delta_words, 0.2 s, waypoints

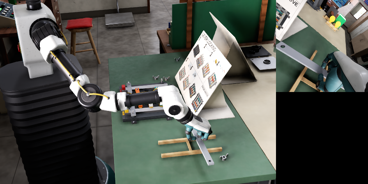R 197 841 1021, 1 100 0, 99 -1 12, 8, tips 18 30 107, 19 62 108, 7 45 63, -10 42 56, -22 42 51. Base. Camera 877, -3 51 86, 100 5 0

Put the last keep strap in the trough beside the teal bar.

R left 11 up 16 away 42 tipaway 0 close 8t502516491i502482489m500500500r500499500l501499501 B500500500
